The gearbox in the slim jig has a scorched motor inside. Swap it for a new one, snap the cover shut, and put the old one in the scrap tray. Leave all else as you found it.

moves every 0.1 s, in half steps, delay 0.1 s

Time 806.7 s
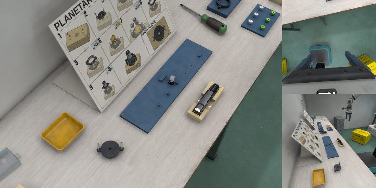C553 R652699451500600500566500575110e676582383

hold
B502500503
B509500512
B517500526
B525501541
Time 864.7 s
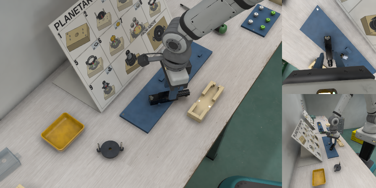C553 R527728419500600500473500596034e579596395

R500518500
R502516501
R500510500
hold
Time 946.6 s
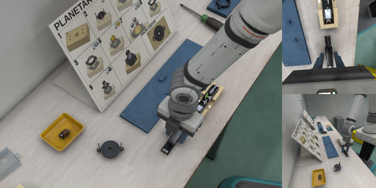C553 R530736388500600500581499442034e574595380

hold
hold
R500500500500498500466
hold
hold
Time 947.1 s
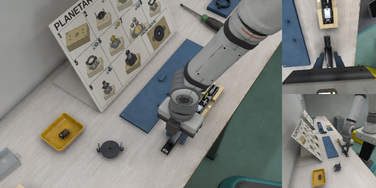C553 R530737388500600500582499442030e574596380

hold
hold
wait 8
R500494500
R500486500
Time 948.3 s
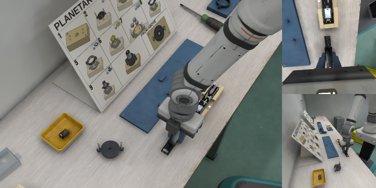C553 R530737388501600500582499442022e574596380

R500476500
R502468501
R503468503
R506470508
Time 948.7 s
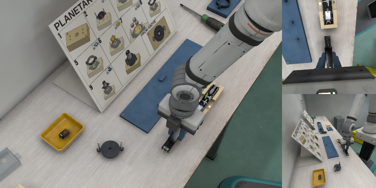C553 R530732388500600500582499442022e577593379

R511472518
R519474526
R527478535
R531482542
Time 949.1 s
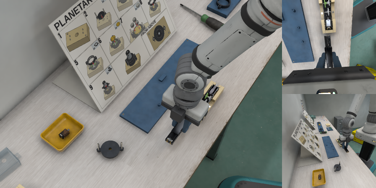C553 R533725392500600499582499442022e585589381

R536486548
R537492550
R541496552
R539500551
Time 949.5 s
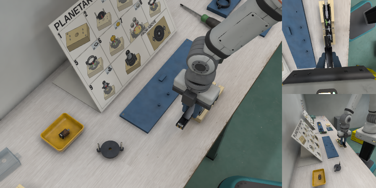C553 R541723403500600499582499442022e591586386

R538504549
R535508545
R532512541
R528518533
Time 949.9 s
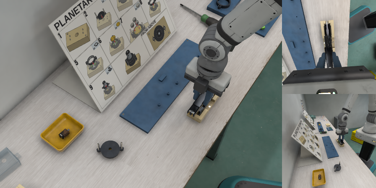C553 R550724413500600499582499442022e593586391

R518522524
R512522516
R506512508500498500500
hold
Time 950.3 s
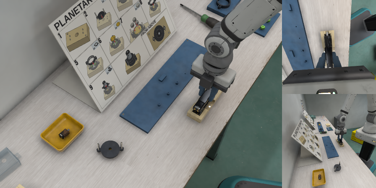C553 R553729418501600499582499442022e592588395

R500500500
hold
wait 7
R500502500
R500504500
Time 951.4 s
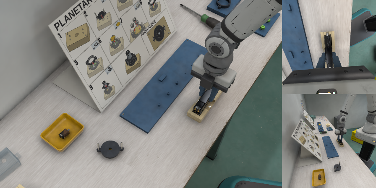C553 R553729418500600499582499443022e592588395

R500506500
R501506498
R501506498
R500504500
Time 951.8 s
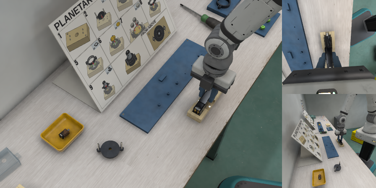C553 R553730418501600499582499443022e590589395

R500504500
R500504500
hold
hold
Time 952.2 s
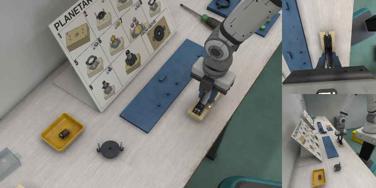C553 R553731418500600499582499443022e590589396

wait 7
R499500502
hold
R502502501
hold
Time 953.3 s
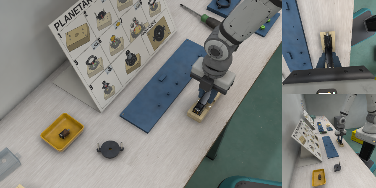C553 R553731418500600499582499443022e590590396

R500502500
R500504500
R500506500
R500508500
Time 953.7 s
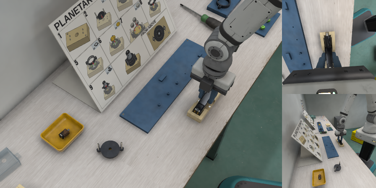C553 R553732418500600500582499443022e589590396

R500510500
R500514500
R500516500
R500520500
R500522500
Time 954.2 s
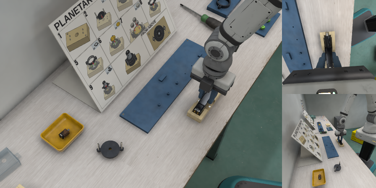C553 R553732418500600500582499443022e589590396

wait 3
R500518500
R500512500
R500508500
R500504500
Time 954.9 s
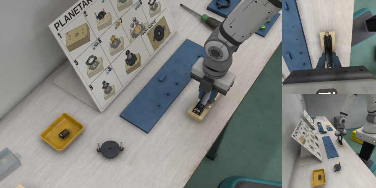C553 R553732418500600499582499443022e589590396

R500500500
R500498500
R500496500
hold
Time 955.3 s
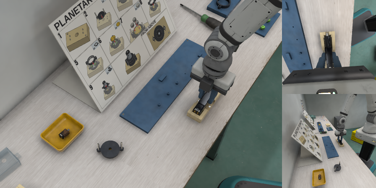C553 R553731418500600499582499443022e590590396

R500496500
hold
hold
hold
hold
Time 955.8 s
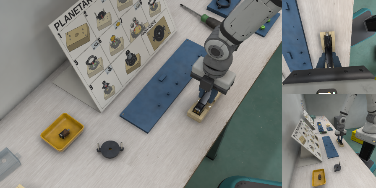C553 R553731418500600499582499443022e590589396

hold
hold
hold
hold
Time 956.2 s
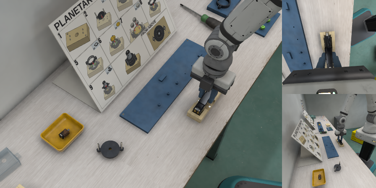C553 R553731418500600499582499443022e590589396

hold
hold
R500502500
R502504501
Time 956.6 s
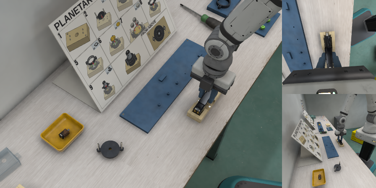C553 R553731418500600499582499443022e590589396

hold
R500502500
hold
hold
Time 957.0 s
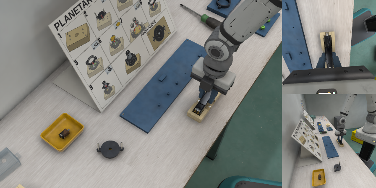C553 R554732418500600499582499443022e590590396

hold
R500500500500500500518
hold
hold
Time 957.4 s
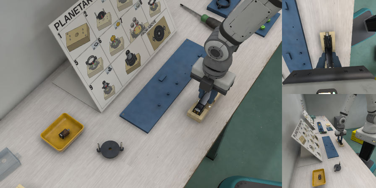C553 R553732418501600499582499443022e589590396

hold
hold
hold
R500498500500500500510
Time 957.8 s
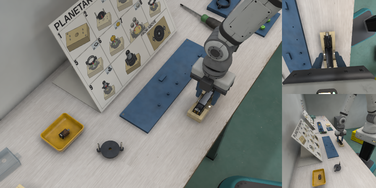C553 R553732418501600499582499443040e589590396

R500492500
R500482500500500500511
R500470500
R502460501500500500540
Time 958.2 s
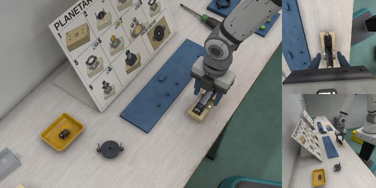C553 R553729418501600499582499443060e592588394

R507454498500500500540
R514444496500500500540
R526432491500500500532
R539428488
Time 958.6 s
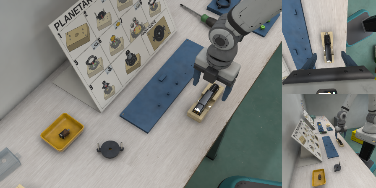C553 R555718418500600499582499443091e604582388

R550434485
R551444483
R546458484
R532474491
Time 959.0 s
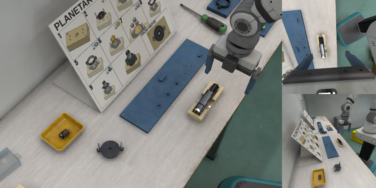C553 R566704414500600500582500443110e620576378

R514488496
hold
hold
hold
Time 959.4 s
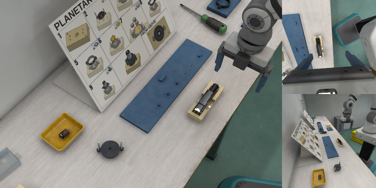C553 R569702413500600499582499443110e623576377

hold
hold
hold
hold
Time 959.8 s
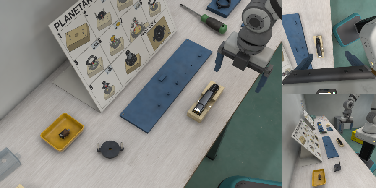C553 R569702413500600499582499443110e622576377

hold
hold
hold
hold
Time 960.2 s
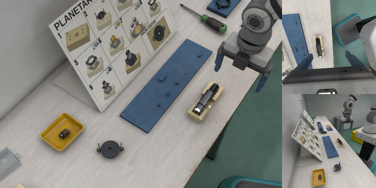C553 R569702413500600499582499443110e622576377

done
